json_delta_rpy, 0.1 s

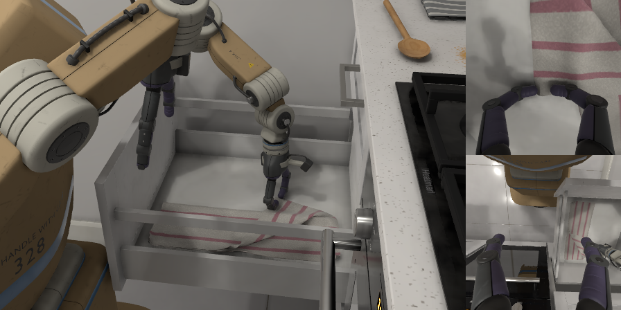R 327 44 834, -12 0 -99, 0 100 0, 126, tips 0 -74 146, 0 74 147. L 497 404 439, 8 -3 -100, -31 -95 0, 18, tips 0 19 129, 0 -17 130. Camera 542 -623 1245, -13 83 -55, 99 15 0

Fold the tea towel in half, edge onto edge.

{"left": {"position": {"x": -0.3, "y": -1.6, "z": 0.2}, "index": {"index_x": 0.0, "index_y": 1.5, "index_z": 0.1}}}
